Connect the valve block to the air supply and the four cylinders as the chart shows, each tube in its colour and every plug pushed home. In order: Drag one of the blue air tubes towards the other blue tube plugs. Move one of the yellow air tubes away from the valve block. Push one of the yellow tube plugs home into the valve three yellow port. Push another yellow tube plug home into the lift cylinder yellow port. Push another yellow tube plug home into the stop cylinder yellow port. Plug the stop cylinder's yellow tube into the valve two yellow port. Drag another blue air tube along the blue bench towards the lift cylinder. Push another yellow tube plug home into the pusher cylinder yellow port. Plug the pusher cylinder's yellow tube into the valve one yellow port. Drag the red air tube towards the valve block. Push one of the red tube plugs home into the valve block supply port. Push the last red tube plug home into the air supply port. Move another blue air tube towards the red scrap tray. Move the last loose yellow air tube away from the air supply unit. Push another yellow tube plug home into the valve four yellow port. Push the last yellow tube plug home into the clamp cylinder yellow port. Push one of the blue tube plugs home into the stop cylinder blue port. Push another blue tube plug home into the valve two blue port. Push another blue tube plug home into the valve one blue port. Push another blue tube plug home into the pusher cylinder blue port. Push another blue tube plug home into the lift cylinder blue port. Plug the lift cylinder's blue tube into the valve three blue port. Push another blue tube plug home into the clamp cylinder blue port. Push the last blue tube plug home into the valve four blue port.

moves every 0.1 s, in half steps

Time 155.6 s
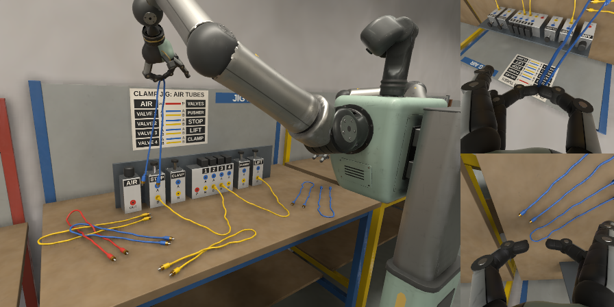C514 R633584582495600507417500445024t500478629i523600632m500520630r477599632e703497551 L444494482498571571417538460000t500510632i523423646m500495633r477422645e492482387

hold
hold
hold
hold
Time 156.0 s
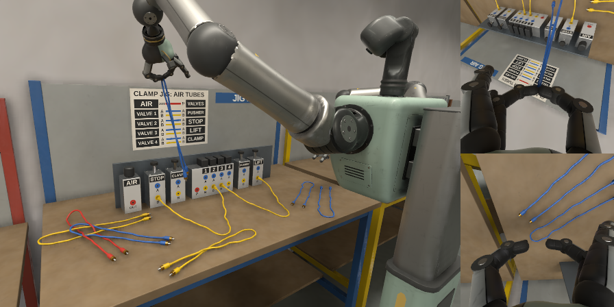C514 R633584582495600507417500445024t500478629i523600632m500520630r477599632e703497551 L444494482498571571417538460000t500510632i523423646m500495633r477422645e492482387

hold
hold
hold
hold
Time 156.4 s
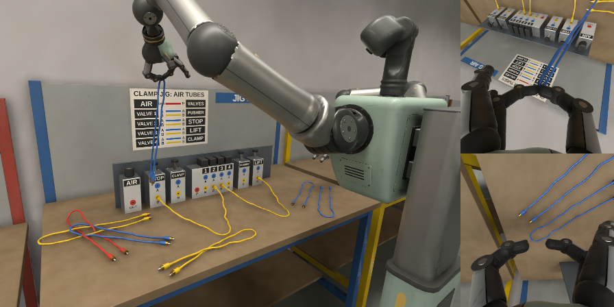C514 R633584582495600507417500445024t500478629i523600632m500520630r477599632e703497551 L444494482498571571417538460000t500510632i523423646m500495633r477422645e492482387

hold
hold
hold
hold
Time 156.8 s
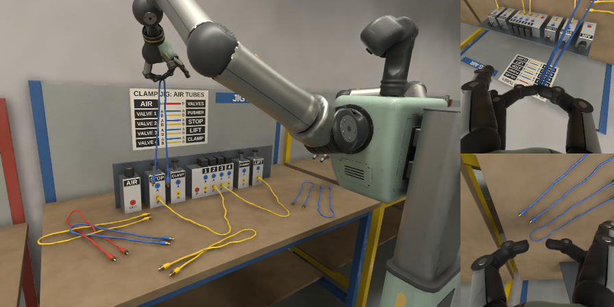C514 R633584582495600507417500445024t500478629i523600632m500520630r477599632e703497551 L444494482498571571417538460000t500510632i523423646m500495633r477422645e492482387

R521500502 L506498500
R544500505 L511498503
R559500509 L522500510498498501500
R566498509 L530500516
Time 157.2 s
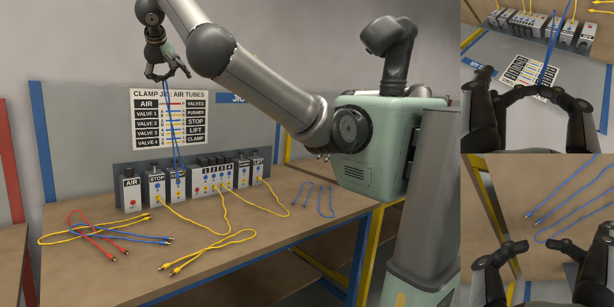C514 R640584583495600507417500445024t500478629i523600632m500520630r477599632e710501548 L446495483498571570417538459000t500510632i523423646m500495633r477422645e492483387

R566498511 L538502521499498498500
R564500509e536518476 L544506526499498496500
R562500510e533506473 L552508532496498495500
R561498508e529498472 L560508538496498495500
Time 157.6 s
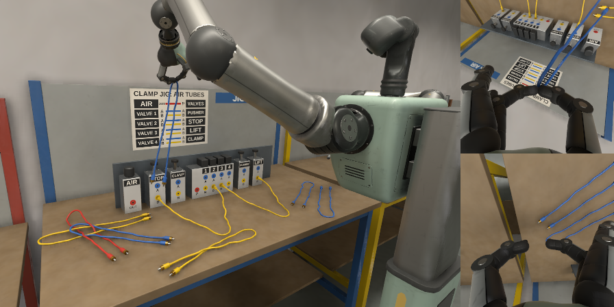C514 R654584585495600507417499445024t500478629i523600632m500520630r477599632e719506542 L455496489498572569418539457000t500510632i523423646m500495633r477422645e491484387

R548498506e517500482 L573508546497496497500
R522498504e505498494 L575508545497496497500
L548506527499498496500t500486489m500520485
L515500508t500484488m500522483
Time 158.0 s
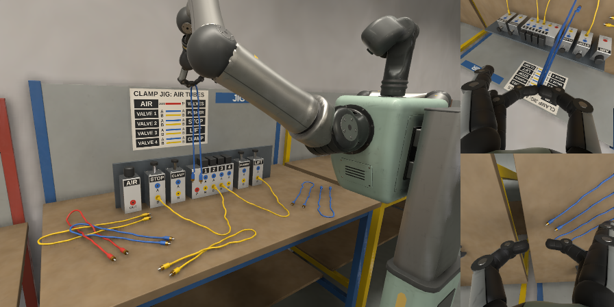C514 R660584587494600507417499445024t500478629i523600632m500520630r477599632e722506539 L469498498498574567420540454000t500510632i523423646m500495633r477422645e491483388

Lr500501501
Lt500487490i500501500m500518487
hold
Li500500499
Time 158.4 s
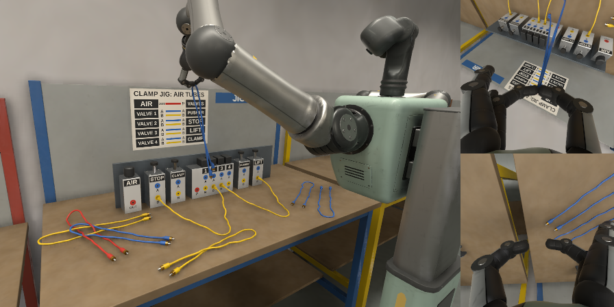C514 R660584586495600507417500445024t500478629i523600632m500520630r477599632e722506540 L469498498499574567421540455000t500510632i523423646m500495633r477423645e491483388

hold
hold
Li500499500
Lr500499500
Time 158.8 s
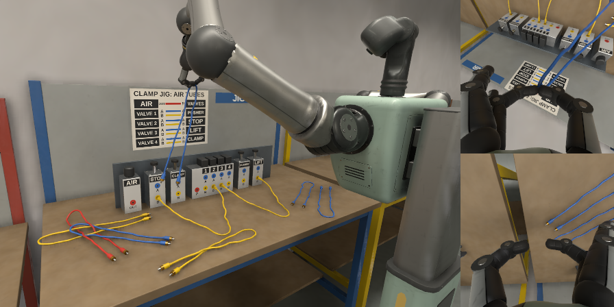C514 R660584586495600507417500445024t500478629i523600632m500520630r477599632e722506540 L469498498499574567421540455000t500510632i523423645m500495633r477423646e491483388

hold
hold
hold
hold
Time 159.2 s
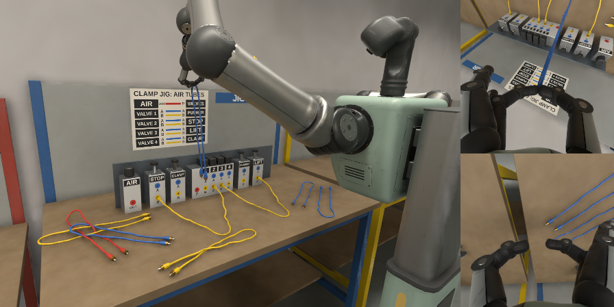C514 R660584586495600507417500445024t500478629i523600632m500520630r477599632e722506540 L469498498499574567421540455000t500510632i523423645m500495633r477422645e491483388

hold
hold
hold
hold
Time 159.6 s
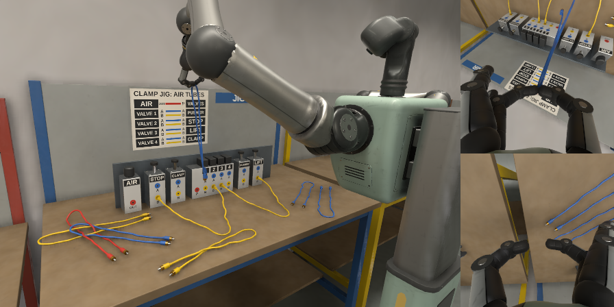C514 R660584586495600507417500445024t500478629i523600632m500520630r477599632e722506540 L469498498499574567421540455000t500510632i523423645m500495633r477422645e491483388

hold
hold
hold
hold
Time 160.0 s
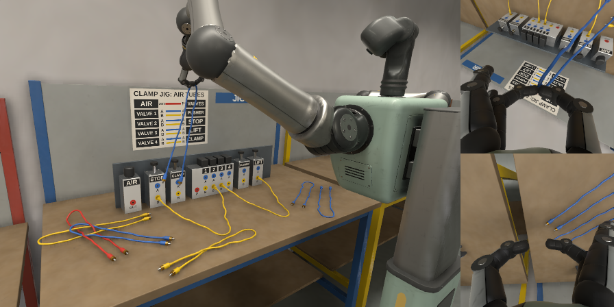C514 R660584586495600507417500445024t500478629i523600632m500520630r477599632e722506540 L469498498499574567421540455000t500510632i523423645m500495633r477422645e491483388

hold
hold
hold
hold
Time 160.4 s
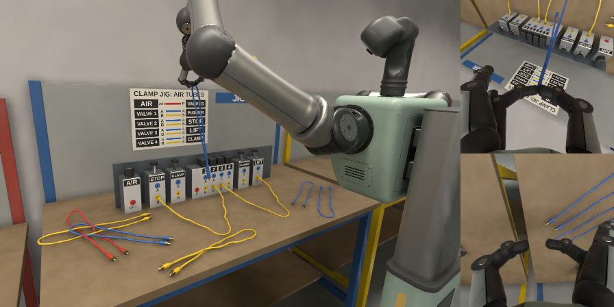C514 R660584586495600507417500445024t500478629i523600632m500520630r477599632e722506540 L469498498499574567421540455000t500510632i523423645m500495633r477422645e491483388

hold
hold
hold
hold
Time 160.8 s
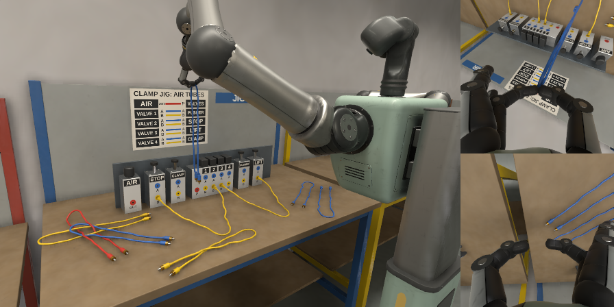C514 R660584586495600507417500445024t500478629i523600632m500520630r477599632e722506540 L469498498499574567421540455000t500510632i523423645m500495633r477422645e491483388

hold
hold
hold
hold
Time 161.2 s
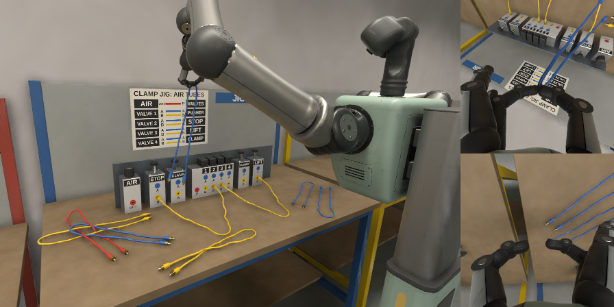C514 R660584586495600507417500445024t500478629i523600632m500520630r477599632e722506540 L469498498499574567421540455000t500510632i523423645m500495633r477422645e491483388

hold
hold
hold
hold
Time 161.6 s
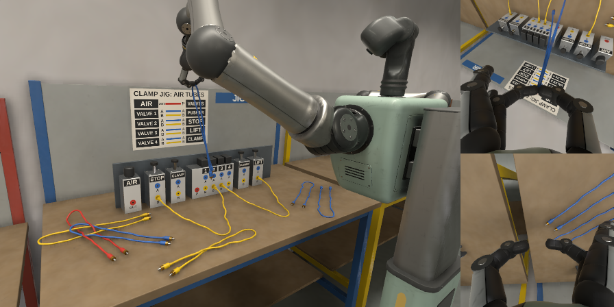C514 R660584586495600507417500445024t500478629i523600632m500520630r477599632e722506540 L469498498499574567421540455000t500510632i523423645m500495633r477422645e491483388

hold
hold
hold
hold
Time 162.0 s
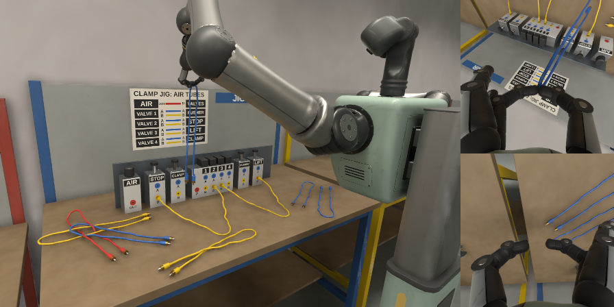C514 R660584586495600507417500445024t500478629i523600632m500520630r477599632e722506540 L469498498499574567421540455000t500510632i523423645m500495633r477422645e491483388

hold
hold
L504500501
L509500503
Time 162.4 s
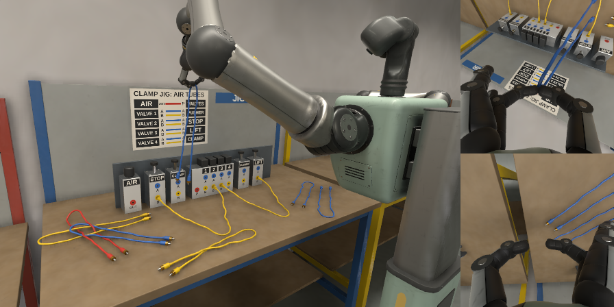C514 R660584586495600507417500445024t500478629i523600632m500520630r477599632e722506540 L469498498499574567421540455000t500510632i523423645m500495633r477422645e491483389

L518500509499500498500
L528502514497498499500
L536504520497498499500
L542504527499498496500e504486511
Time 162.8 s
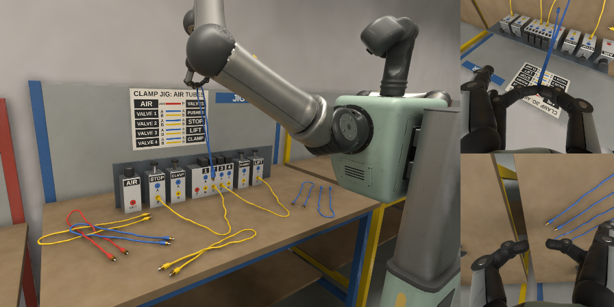C514 R660584586495600507417500445024t500478629i523600632m500520630r477599632e722506540 L473499501499575566421540453000t500510632i523423645m500495633r477422645e491482390

L552506532499498496500
L560508536499498496500
L568510543498498494500
L576512549496498495500t500486489m500520485
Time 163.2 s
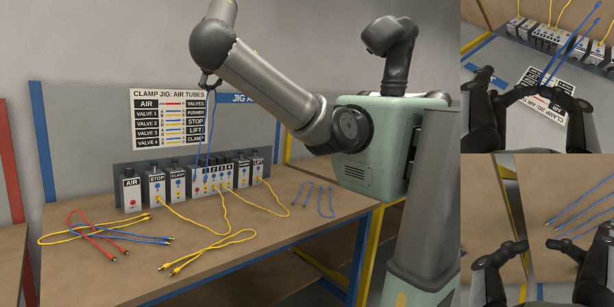C514 R660584586495600507417500445024t500478629i523600632m500520630r477599632e722506540 L485501509500576565423542451000t500510632i523423645m500495633r477422645e491478395

L587514556496498495500t500484488m500522483e511468547
L590514560498496492500t500482486m500525480e512466553
L593514563498496492500t500484488m500522483e514468563
L594514565498496492500t500482486m500525480e517470572
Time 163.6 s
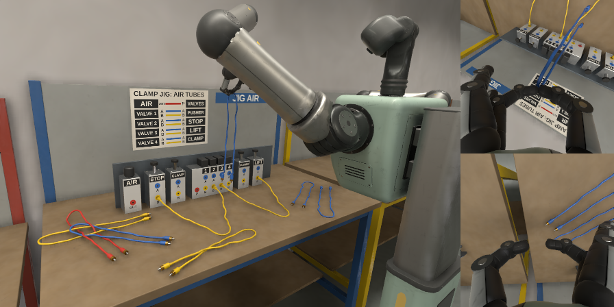C514 R660584586495600507417500445024t500478629i523600632m500520630r477599632e722506540 L506505524502578563427544448000t500510632i523423645m500495633r477422645e494471407

L592516565497496490500t500480484m500527476e522472575
L591516568499496490500t500479482m500529473e525474580
L587516569499496492500t500477480m500531470e526478582
L587518569499496492500e532480587
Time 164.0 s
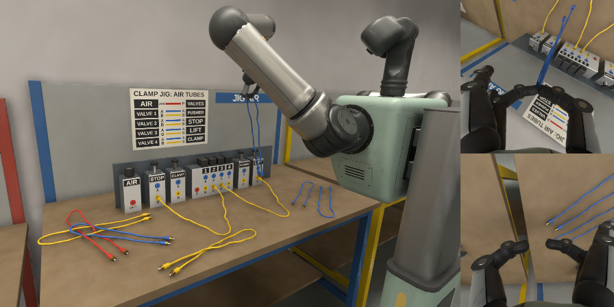C514 R660584587495600507417500445024t500478629i523600632m500520630r477599632e722506540 L524508538504579561432547444000t500510632i523423645m500495633r477422645e500465424

L585518570499494490500e536486587
L583518570499494490500e538492589
L584518574499496490500e544496593
L583518577501496491500e547500590
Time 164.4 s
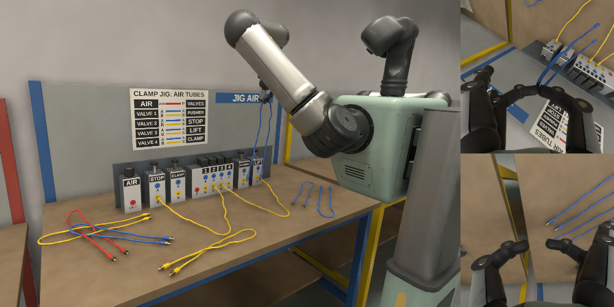C514 R660584587495600507417500445024t500478629i523600632m500520630r477599632e722506539 L545513556508580560438551440000t500510632i523423645m500495632r477422645e509462443

L581520577501494491500e553506588
L580520575501494489500e557512589
L579520576501494491500e561518586
L574522575501494491500e565520580
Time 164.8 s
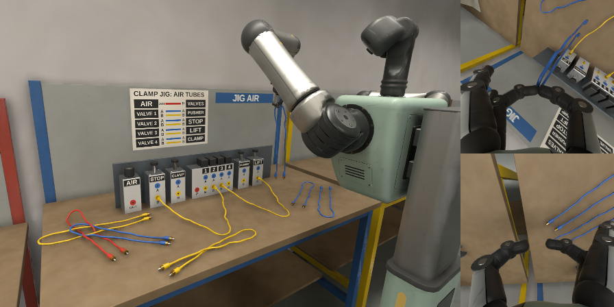C514 R660584587495600507417500445024t500478629i523600632m500520630r477599632e722506539 L563518574510579560444555437000t500510632i523423645m500495632r477422645e521464462

L569524573501496491500
L561522567502496493500
L552522557503496495500
L543522551
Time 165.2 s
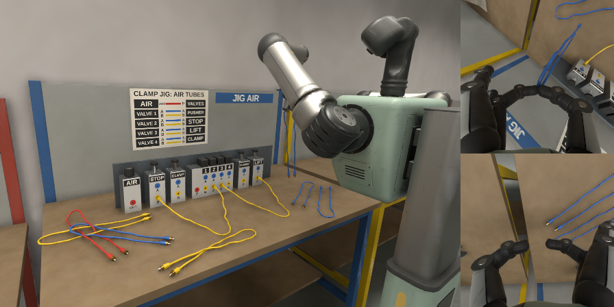C514 R660584587495600507417500445024t500478629i523600632m500520630r477599632e722506540 L575523588512579560449557436000t500510632i523423645m500495632r477422645e535470476

L535518544501498497500
L529516537501498497500
L522514529501498497500
L517510522
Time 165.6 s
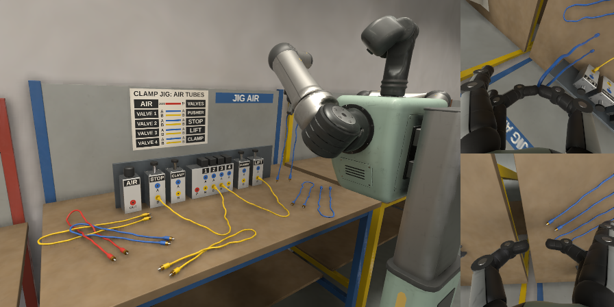C514 R660584587495600507417500445024t500478629i523600632m500520630r477599632e722506540 L583528598513579560451558435000t500510632i523423645m500495632r477422645e544475484

L511506513
L506504505
L500510500
L499518496m500531470
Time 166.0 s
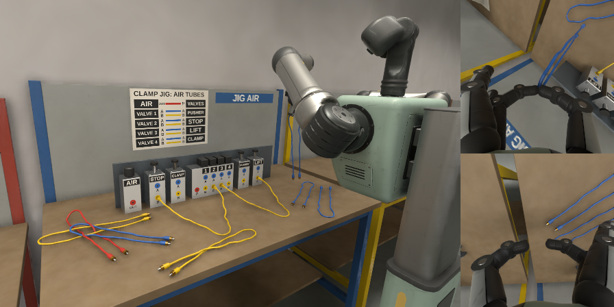C514 R660584587495600507417500445024t500478629i523600632m500520630r477599632e722506540 L585530602513578561451558435000t500510632i523423645m500495632r477422645e547477486

L499522496e502508506
L501524496
L501524496t500480483i500501501m500528475r500501500
L499522496t500483486i500504502m500524481r500503501
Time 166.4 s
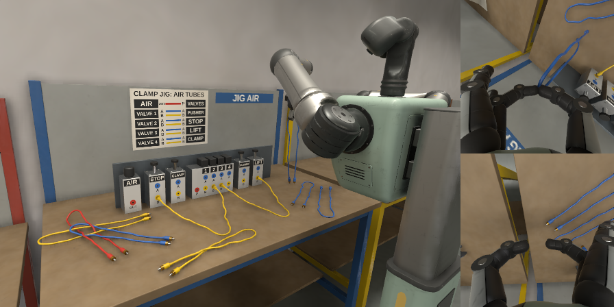C514 R660584587495600507417500445024t500478629i523600632m500520630r477599632e722506539 L586536602513578561451559435000t500510632i523423645m500495632r477422646e546479487

L498524494t500486490m500519487
L498526492499498498500t500487490i500502500m500518487
L494528481498496501500i500499499
L490534469495496504500i500497499r500499499
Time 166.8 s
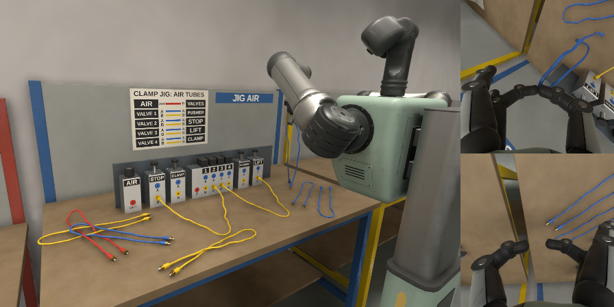C514 R660584587495600507417500445024t500478629i523600632m500520630r477599632e722506539 L585542600512579560452558434000t500510632i523426646m500495633r477425646e543481487

L489536464495496504500i500497499
L489534464495496504500r500498499
L492522475
hold
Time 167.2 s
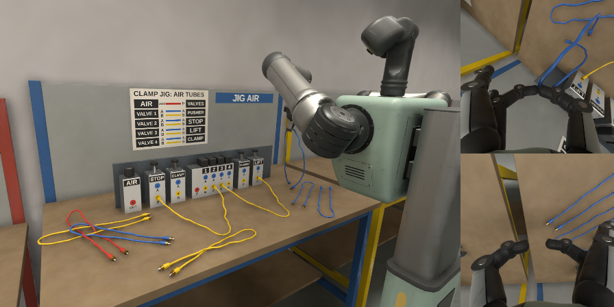C514 R660584587495600507417500445024t500478629i523600632m500520630r477599632e722506539 L583549594509581558453555431000t500510632i523423645m500495633r477423645e539481486

hold
hold
hold
hold
